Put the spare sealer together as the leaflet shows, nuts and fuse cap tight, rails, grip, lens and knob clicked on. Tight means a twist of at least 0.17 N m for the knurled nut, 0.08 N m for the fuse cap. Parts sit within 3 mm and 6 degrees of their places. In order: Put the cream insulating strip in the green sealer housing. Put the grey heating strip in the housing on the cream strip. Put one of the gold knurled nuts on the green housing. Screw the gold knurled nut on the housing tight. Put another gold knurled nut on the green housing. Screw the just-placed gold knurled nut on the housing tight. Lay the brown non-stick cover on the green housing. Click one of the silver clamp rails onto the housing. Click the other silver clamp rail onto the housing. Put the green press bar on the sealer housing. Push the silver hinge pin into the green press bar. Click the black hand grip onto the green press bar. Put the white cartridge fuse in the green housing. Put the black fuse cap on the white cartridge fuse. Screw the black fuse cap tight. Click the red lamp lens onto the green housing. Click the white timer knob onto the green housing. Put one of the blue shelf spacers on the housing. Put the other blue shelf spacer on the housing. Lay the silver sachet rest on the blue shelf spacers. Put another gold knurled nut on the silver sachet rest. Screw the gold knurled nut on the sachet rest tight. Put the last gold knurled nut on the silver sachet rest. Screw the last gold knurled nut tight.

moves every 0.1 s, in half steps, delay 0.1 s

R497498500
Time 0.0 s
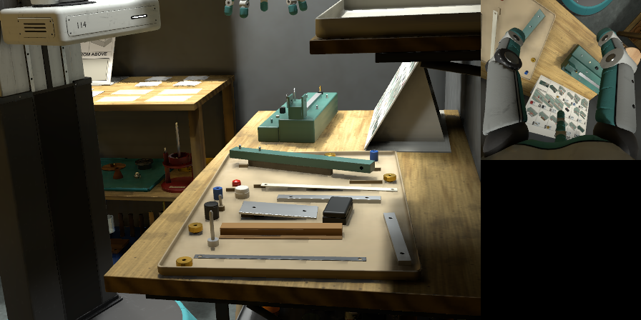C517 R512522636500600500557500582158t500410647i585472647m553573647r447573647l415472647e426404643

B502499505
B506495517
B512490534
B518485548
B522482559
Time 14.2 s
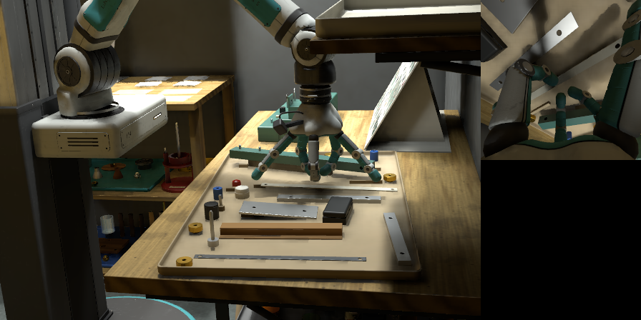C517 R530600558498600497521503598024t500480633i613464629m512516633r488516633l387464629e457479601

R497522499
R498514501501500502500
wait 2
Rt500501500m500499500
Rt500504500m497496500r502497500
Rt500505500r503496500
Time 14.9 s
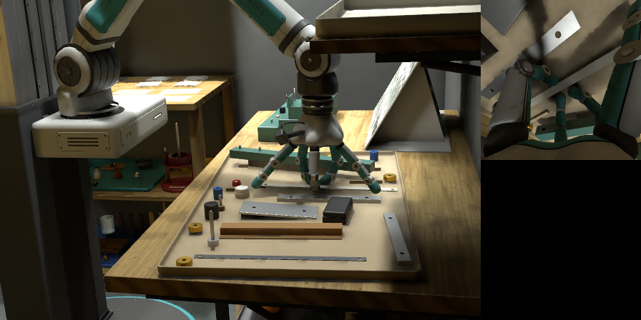C517 R529603558496600497521504598024t500480633i613464629m512516633r488516633l387464629e459481600

Rt500505500m497496500r503496500
Rt500505500m497496500r503496500
Rt500505500m497496500r503496500
Rt500501499m499499499r500499499
Rt500502497i498500502m499498498r501498498l502500502
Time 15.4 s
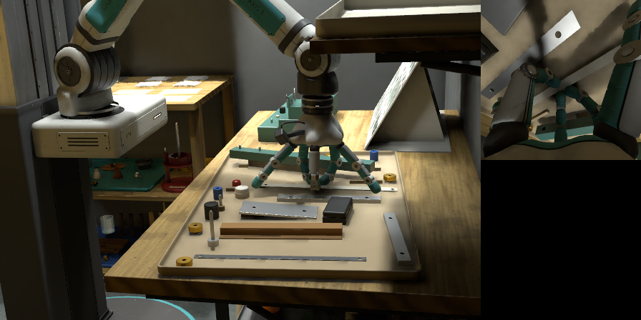C517 R529603558496600497521504598013t500485634i613464629m508512634r492512634l387464629e459481600

Ri495501504l505501504
Ri494502505r500499499l506502505
Ri494502505m500499499l506502505
Ri495502504l505502504
R498494501i495501504l505501504
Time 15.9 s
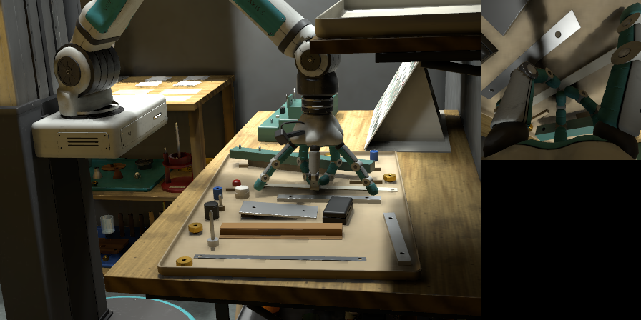C517 R529603558496600497521504598013t500485633i607465634m508512633r492512633l393465634e459481600

R498484501499500498500
R500472500499500496500
R500464500500500494500
R498464501500500494500
R498464501498500494500
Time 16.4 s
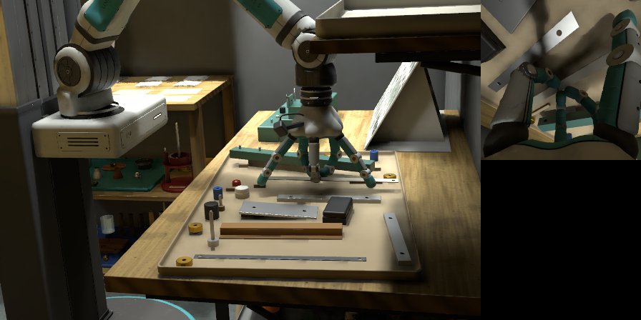C517 R530597558500600497521503598013t500485633i602466638m508512632r492512633l398466638e455477602

R498476501499500496500t500503498i499501500m501498499r500498499l501501500
R500488500
hold
hold
R498468505499500496500
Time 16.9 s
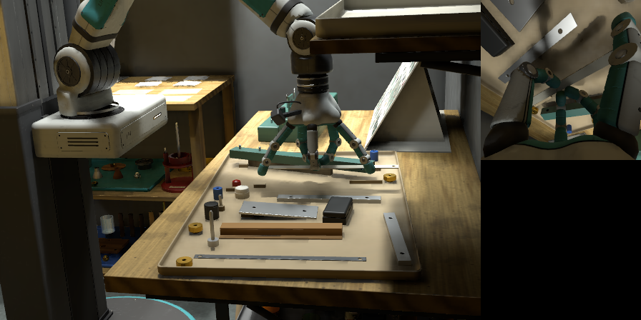C517 R530593558502600496521504598013t500485633i601467638m508512632r492512632l399467638e454476603

R498440518500504494500
R501430553500518494500
R507440590502532495500
R510456616503540497500
R511474629504544500500
